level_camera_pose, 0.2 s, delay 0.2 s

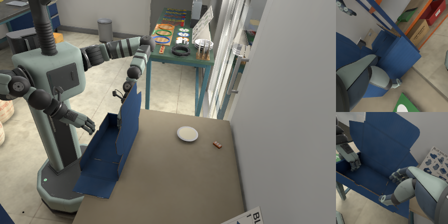R -278 634 661, 10 93 34, 97 -2 -24, 52, tips 12 7 104, 18 71 105, 4 72 105, -11 73 103. L -164 789 851, 0 100 0, 17 0 99, 26, tips 12 -20 105, 17 -60 105, 3 -59 106, -11 -59 102. Base. Camera 1628, 6 62 78, 100 -9 0
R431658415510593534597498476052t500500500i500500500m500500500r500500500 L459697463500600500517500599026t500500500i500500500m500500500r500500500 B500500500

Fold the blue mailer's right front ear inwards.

R421667406503584554600501493050t500501500i500499500m500499500r500499500 L459700463500600500517500599005t501492499i500506499m500505500r500506500
